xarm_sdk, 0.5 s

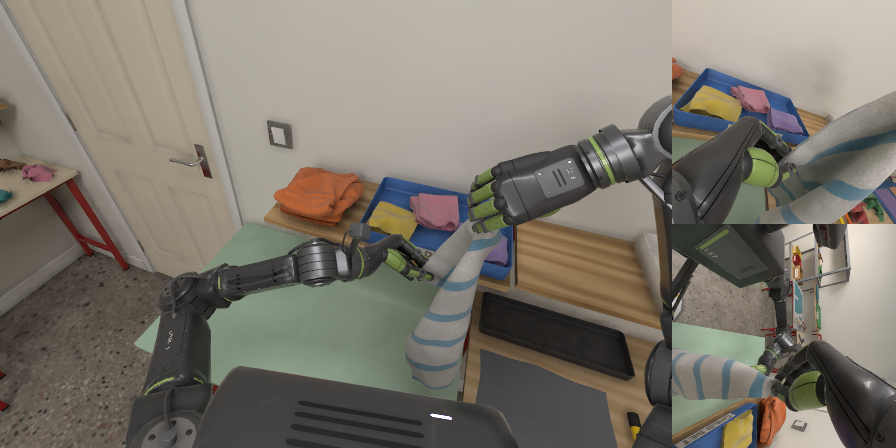R 440 -60 612, 40 41 -82, -72 69 -1, 0, tips 20 40 124, 21 56 126, 4 48 126, -12 47 121, -27 49 109. L 476 -3 435, 7 -91 -41, -100 -8 0, 0, tips 17 -36 125, 24 -50 126, 4 -51 126, -12 -47 121, -28 -50 110. Base. Camera 29 4 923, 69 28 -67, 38 -93 0
right.set_servo_cartesian([439.8, -59.7, 611.9, -179.4, 35.1, -133.6])
right.set_gripper_position(0)
right.move_thumb(20.0, 39.8, 124.0)
right.move_index(21.2, 56.3, 126.2)
right.move_middle(4.1, 48.3, 125.8)
right.move_ring(-12.0, 46.9, 121.4)
right.move_little(-27.3, 49.2, 109.1)
left.set_servo_cartesian([476.0, -3.3, 435.5, -179.7, -65.8, -85.9])
left.set_gripper_position(0)
left.move_thumb(16.9, -35.8, 125.3)
left.move_index(24.4, -50.0, 125.6)
left.move_middle(4.1, -50.6, 126.4)
left.move_ring(-12.1, -47.0, 121.4)
left.move_little(-28.0, -49.5, 109.6)
base.move(0.0, 0.0, 0.0)

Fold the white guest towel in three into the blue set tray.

right.set_servo_cartesian([439.8, -59.6, 612.1, -179.4, 35.1, -133.6])
right.move_thumb(17.3, 60.4, 115.0)
right.move_index(19.6, 42.2, 120.6)
right.move_middle(4.2, 41.7, 122.1)
right.move_little(-28.0, 49.4, 109.1)
left.set_servo_cartesian([475.9, -3.4, 435.5, -179.7, -65.8, -85.9])
left.move_thumb(17.1, -61.5, 115.5)
left.move_index(19.6, -36.1, 119.4)
left.move_middle(4.6, -43.3, 122.7)
base.move(0.0, 0.2, 0.0)
